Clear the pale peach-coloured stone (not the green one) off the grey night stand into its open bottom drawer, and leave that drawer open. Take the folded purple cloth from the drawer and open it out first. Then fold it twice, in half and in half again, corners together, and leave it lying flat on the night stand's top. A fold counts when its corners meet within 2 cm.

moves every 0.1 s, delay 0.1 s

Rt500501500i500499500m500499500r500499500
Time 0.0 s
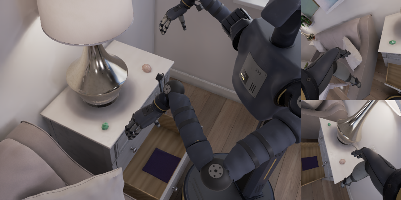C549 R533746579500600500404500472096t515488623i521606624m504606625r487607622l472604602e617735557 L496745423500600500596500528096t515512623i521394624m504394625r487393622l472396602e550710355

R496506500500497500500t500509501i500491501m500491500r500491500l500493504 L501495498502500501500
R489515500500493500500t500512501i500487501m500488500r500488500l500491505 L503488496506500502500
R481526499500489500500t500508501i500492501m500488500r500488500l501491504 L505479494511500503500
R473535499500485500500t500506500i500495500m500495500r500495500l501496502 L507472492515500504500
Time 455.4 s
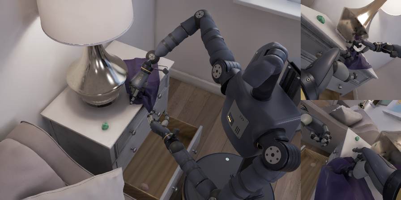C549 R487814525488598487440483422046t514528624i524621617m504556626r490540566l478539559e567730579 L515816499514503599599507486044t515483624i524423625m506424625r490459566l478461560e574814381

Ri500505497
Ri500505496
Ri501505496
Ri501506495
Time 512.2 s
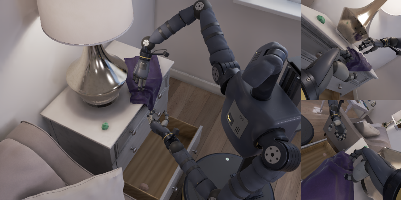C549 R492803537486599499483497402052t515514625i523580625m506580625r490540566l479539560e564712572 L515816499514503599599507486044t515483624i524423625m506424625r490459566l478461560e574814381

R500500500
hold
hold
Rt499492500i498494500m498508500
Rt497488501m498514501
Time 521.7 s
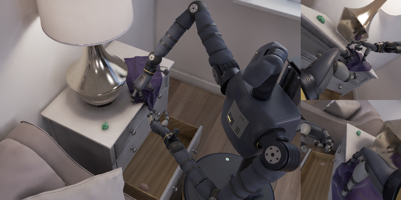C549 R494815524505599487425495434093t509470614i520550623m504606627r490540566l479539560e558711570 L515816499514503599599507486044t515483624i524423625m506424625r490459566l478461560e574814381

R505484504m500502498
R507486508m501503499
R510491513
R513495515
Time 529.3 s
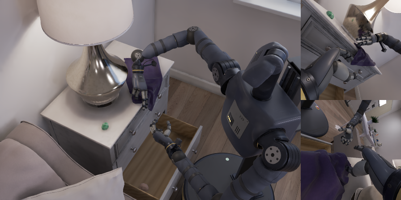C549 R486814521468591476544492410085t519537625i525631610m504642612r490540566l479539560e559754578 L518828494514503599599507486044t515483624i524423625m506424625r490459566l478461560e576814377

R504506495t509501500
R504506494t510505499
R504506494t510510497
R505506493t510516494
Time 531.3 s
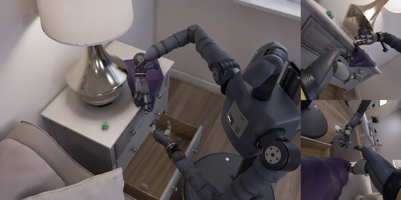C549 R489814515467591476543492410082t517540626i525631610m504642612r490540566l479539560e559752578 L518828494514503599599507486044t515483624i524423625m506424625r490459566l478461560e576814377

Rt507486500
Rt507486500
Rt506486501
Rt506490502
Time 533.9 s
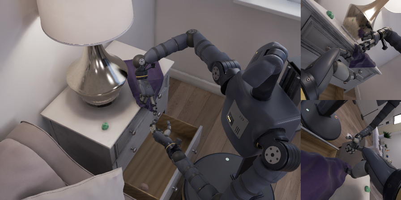C549 R493814513466591476568506426091t520531625i525631610m504642612r490540566l479539560e558757577 L518828494514503599599507486044t515483624i524423625m506424625r490459566l478461560e576814377

R503505499504501503500 L485500485
R503505498504502503500 L479499479
R502505499504502503500 L477499477
R502505500505501503500 L476499477
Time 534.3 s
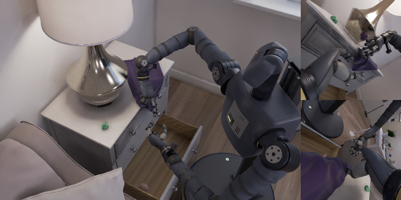C549 R493815513461590482566513426091t521530625i525631610m504642612r490540566l479539560e559754577 L511828487514503599599507486044t515483624i524423625m506424625r490459566l478461560e571810373

R502505500505501503500 L477499477
R502505499504502504500t506502500 L477499476499501500500
R502505499504502504500t506501500 L478499477
R502505500505502503500t505500500 L481499482
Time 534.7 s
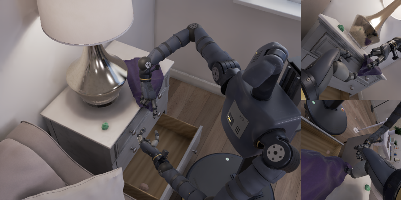C549 R494815513454588489563523426091t521531625i525631610m504642612r490540566l479539560e559749578 L501827476514504599599507485044t515483624i524423625m506424625r490459566l478461560e564802368

R502505500504501503500t505500500 L486500488
R501504501502501502500t505499500 L493500494
Rt505499501
hold
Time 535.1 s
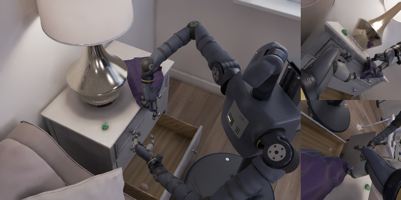C549 R494816512450587495560530426092t521530625i525631610m504642612r490540566l479539560e559746578 L497827471515503599599507485044t515483624i524423625m506424625r490459566l478461560e560797366

Rt505499500
Rt505499500
hold
Rt504499500
Rt504498500
L500501501
hold
Rt504499501
hold
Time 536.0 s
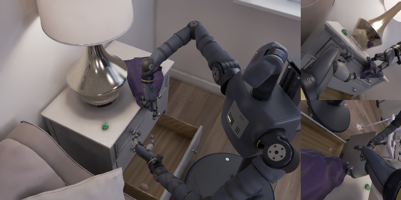C549 R494816512450587494560530426094t521528626i525631610m504642612r490540566l479539560e559746578 L497827472515504599599507485044t515483624i524423625m506424625r490459566l478461560e560797366

Rt504499501i498494505m500487509
Ri497488508
Ri498488508m500486508
Ri499487507m500486507
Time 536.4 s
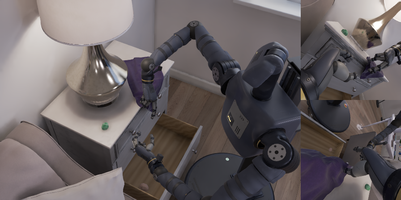C549 R494816512450587495560530426084t522528627i522622616m504631620r490540566l479539560e559746578 L497827472515504599599507485044t515483624i524423625m506424625r490459566l478461560e560797366

Ri499487506m500486506
Ri499487505m500485505
Ri499489504m500489503
Ri500492502m500491502
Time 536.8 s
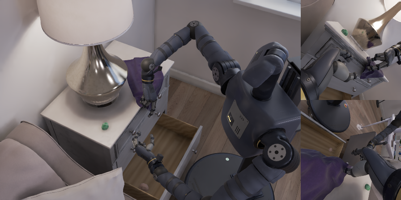C549 R494816512450587495560530426067t522528627i521606624m504612627r490540566l479539560e559746578 L497827472515504599599507485044t515483624i524423625m506424625r490459566l478461560e560797366

Ri500495501m500493501
Rt504499500i500497500m500495500
Ri500496500m500496499
Rt504498500i500496500m500496499
Ri500496500m500496499
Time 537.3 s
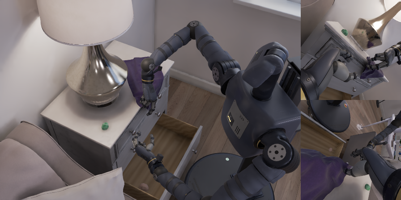C549 R494816512450587495560530426058t522527627i521597625m504602628r490540566l479539560e559746578 L497827472515504599599507485044t515483624i524423625m506424625r490459566l478461560e560797366

R500504501502500501500m500496499
R501505500505501504500m500496499
R501505499507501505500i500499500m500496498
R501505499508501506500m500496498
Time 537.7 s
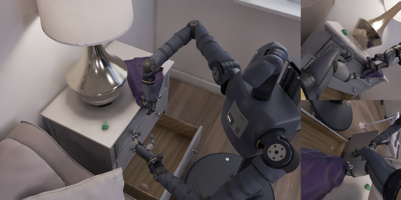C549 R494816512447585500558536427055t522525627i521594625m504597627r490540566l479539560e559745578 L497827472515504599599507485044t515483624i524423625m506424625r490459566l478461560e560797366

R501504499508502507500m500497499
R501504499507502507500m500499500
R501504498507501507500t504500500
R502504498508501506500
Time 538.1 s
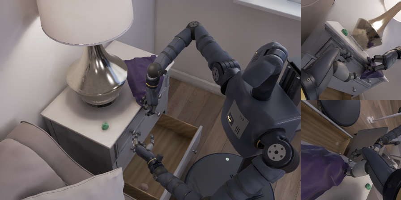C549 R494817512438578510552551431054t523524627i521593625m504593625r490540566l479539560e559746578 L497827472515504599599507485044t515483624i524423625m506424625r490459566l478461560e560797366

R501503499508502507500
R501503499508502507500
R501503499506501505500
hold
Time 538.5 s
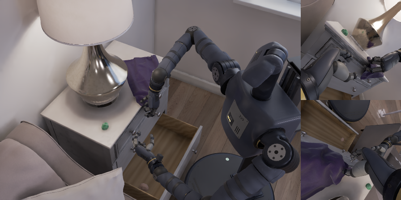C549 R494818512431569520545563437056t525523627i521593625m504594625r490540566l479539560e559753578 L497827472515504599599507485044t515483624i524423625m506424625r490459566l478461560e560797366

Rt501502500
R500500500500501500500
hold
hold
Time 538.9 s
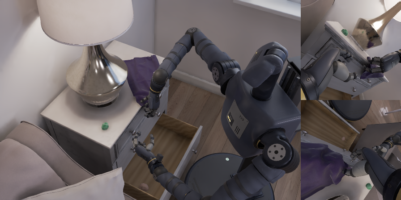C549 R494818512430568522544565438056t525523627i521593625m504594625r490540566l479539560e559755577 L497827472515504599599507485044t515483624i524423625m506424625r490459566l478461560e560797366

hold
hold
R500501500
R500502500
R500503500
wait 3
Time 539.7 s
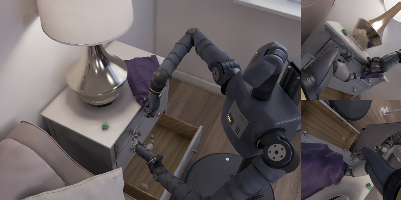C549 R495818512430568522544565438057t525522627i521593625m504594625r490540566l479539560e559756577 L497827472515504599599507485044t515483624i524423625m506424625r490459566l478461560e560797366

hold
R500502500
R501502499
R501502498
R501502498
R502502498
R503502498
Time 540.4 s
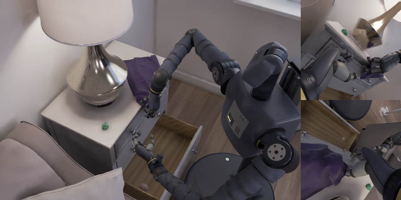C549 R495819511430568522544565438059t525520628i521593625m504594625r490540566l479539560e559757577 L497827472515504599599507485044t515483624i524423625m506424625r490459566l478461560e560797366

R502502498
hold
hold
hold
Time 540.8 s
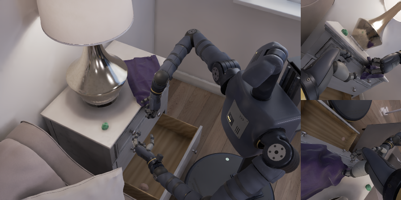C549 R496819511430568522544565438059t525519628i521593625m504594625r490540566l479539560e559757577 L497827472515504599599507485044t515483624i524423625m506424625r490459566l478461560e560797366

hold
hold
hold
hold
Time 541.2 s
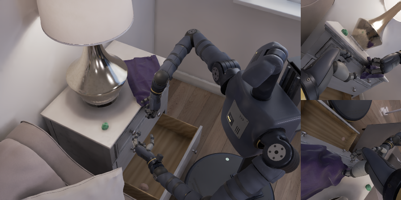C549 R496819511430568522544565438059t525519628i521593625m504594625r490540566l479539560e559757577 L497827472515504599599507485044t515483624i524423625m506424625r490459566l478461560e560797366

hold
R500503499501500502500
R500504499504500505500
R500504499505501506500
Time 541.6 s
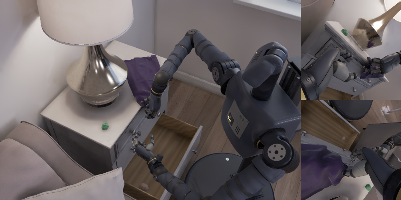C549 R495819510429566524542567439059t525519628i521593625m504594625r490540566l479539560e559758577 L497827472515504599599507485044t515483624i524423625m506424625r490459566l478461560e560797366

R500504499506502507500
R500504499506502507500
R499504499506502507500
R500503499504501506500
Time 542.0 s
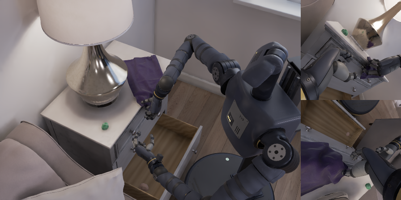C549 R495820511423555531533577445059t525520628i521593625m504594625r490540566l479539560e559765575 L497827472515504599599507485044t515483624i524423625m506424625r490459566l478461560e560797366

R500502499502500503500
R500501500
hold
hold
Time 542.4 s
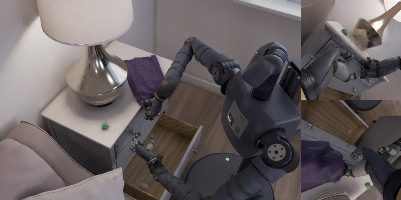C549 R495820510421551533529580447059t525520628i521593625m504594625r490540566l479539560e559768574 L497827472515504599599507485044t515483624i524423625m506424625r490459566l478461560e560797366

R499502500
R498502501
R498502501
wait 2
Ri500494501m500495500
Ri501494501m499495500
